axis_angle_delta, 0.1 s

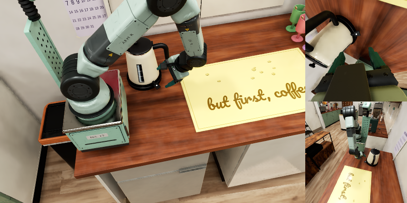R 282 131 1047, -50 35 -79, 27 -80 -53, 75. Camera 210 -571 1819, 0 60 -80, 99 -13 -9

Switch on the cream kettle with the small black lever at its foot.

position: 1.2 -1.5 1.8; rotation: -0.07 0.97 0.24 0.3
